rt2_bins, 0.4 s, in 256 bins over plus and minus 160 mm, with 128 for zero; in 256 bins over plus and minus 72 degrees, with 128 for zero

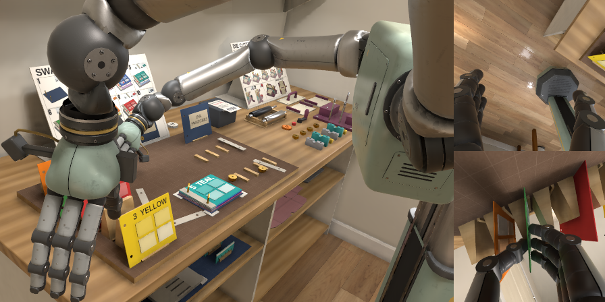R 695 -58 94, 25 86 -44, -84 42 35, 0, tips 0 -8 144, 23 8 147, 0 8 146, -23 6 146. L 494 403 269, 0 0 -100, 0 -100 0, 126, tips 0 76 145, 23 -74 147, 0 -74 147, -23 -74 147. Base. Camera 307 786 610, 9 -90 -43, -98 -16 14

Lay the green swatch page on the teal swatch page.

0 123 110 140 128 128 128 255 128 128 128 128 128 128 128 128 128 128 128 128 128 128 128 128 128 128 0 128 128 128 128 128 128 128 128 128 128 128 128 128 128 128
